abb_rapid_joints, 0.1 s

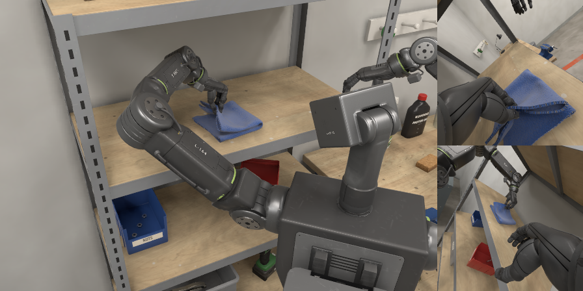R joints 112 28 -72 86 127 -72 -20, 450 25 1503, 1 21 -98, 4 98 21, 53, tips 12 6 104, 17 72 105, 3 72 105, -10 72 102, -23 74 92. L joints 21 134 -19 101 -19 61 129, 391 412 1435, 4 -4 -100, -79 62 -6, 1, tips 11 -29 106, 17 -42 105, 3 -43 106, -10 -38 102, -24 -40 92. Torso joints 931. Camera -602 44 2010, 78 29 -55, 34 -94 -1
T_ROB_R: MoveAbsJ [112.3,27.6,-71.7,85.9,126.5,-72.0,-19.5], vmax, fine, tool0;
T_ROB_R: g_MoveTo 52.9;
T_ROB_R: Set_thumb [12.4,6.4,104.2];
T_ROB_R: Set_index [17.5,71.8,105.1];
T_ROB_R: Set_middle [3.1,71.9,105.0];
T_ROB_R: Set_ring [-10.2,72.1,102.0];
T_ROB_R: Set_little [-22.9,74.4,91.8];
T_ROB_L: MoveAbsJ [20.5,133.7,-19.3,100.8,-18.5,61.0,128.5], vmax, fine, tool0;
T_ROB_L: g_MoveTo 1.3;
T_ROB_L: Set_thumb [11.4,-28.6,105.5];
T_ROB_L: Set_index [16.8,-42.2,105.4];
T_ROB_L: Set_middle [2.6,-42.7,105.8];
T_ROB_L: Set_ring [-10.5,-38.5,102.0];
T_ROB_L: Set_little [-23.5,-39.9,92.1];
Set_torso [930.8];

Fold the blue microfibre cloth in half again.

T_ROB_R: MoveAbsJ [112.3,27.6,-71.7,85.8,126.6,-72.1,-19.6], vmax, fine, tool0;
T_ROB_R: Set_thumb [12.5,6.3,104.2];
T_ROB_R: Set_index [17.5,71.9,105.1];
T_ROB_R: Set_middle [3.1,72.5,105.0];
T_ROB_R: Set_ring [-10.2,72.2,102.0];
T_ROB_R: Set_little [-22.6,74.2,91.8];
T_ROB_L: MoveAbsJ [20.6,133.5,-18.7,100.4,-18.9,61.7,129.1], vmax, fine, tool0;
T_ROB_L: g_MoveTo 0.0;
T_ROB_L: Set_thumb [15.7,-54.7,94.9];
T_ROB_L: Set_index [16.3,-27.9,99.5];
T_ROB_L: Set_middle [3.8,-35.2,102.0];
T_ROB_L: Set_ring [-10.3,-38.4,102.1];
T_ROB_L: Set_little [-23.3,-40.3,92.1];
